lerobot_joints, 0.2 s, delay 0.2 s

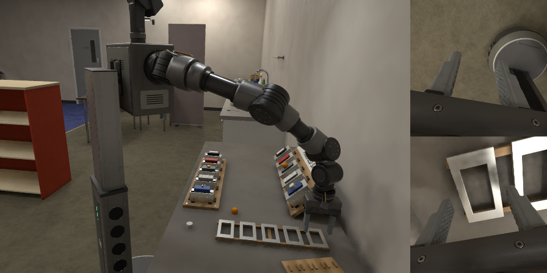R joints 68 61 -120 47 -44 23 38, 413 -705 50, 0 0 -100, -77 63 0, 68. L joints 102 74 -122 122 -70 -8 -44, 357 467 206, 0 0 -100, 2 -100 0, 45. Torso joints 928. Base. Camera -358 -1184 619, 51 81 -29, 85 -53 2
{"right_j1.pos": 68.4, "right_j2.pos": 61.0, "right_j3.pos": -120.5, "right_j4.pos": 46.6, "right_j5.pos": -44.0, "right_j6.pos": 22.7, "right_j7.pos": 37.6, "right_grip.pos": 62, "left_j1.pos": 101.5, "left_j2.pos": 74.2, "left_j3.pos": -122.4, "left_j4.pos": 122.2, "left_j5.pos": -70.2, "left_j6.pos": -8.4, "left_j7.pos": -43.5, "left_grip.pos": 41, "t1.pos": 928.4, "forward.pos": 0.0, "left.pos": 0.0, "turn_left.pos": 0.0}

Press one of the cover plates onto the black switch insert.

{"right_j1.pos": 66.4, "right_j2.pos": 59.7, "right_j3.pos": -120.2, "right_j4.pos": 44.4, "right_j5.pos": -42.7, "right_j6.pos": 23.7, "right_j7.pos": 37.8, "right_grip.pos": 62, "left_j1.pos": 101.5, "left_j2.pos": 74.2, "left_j3.pos": -122.4, "left_j4.pos": 122.1, "left_j5.pos": -70.2, "left_j6.pos": -8.4, "left_j7.pos": -43.5, "left_grip.pos": 41, "t1.pos": 928.4, "forward.pos": 0.0, "left.pos": 0.0, "turn_left.pos": 0.0}
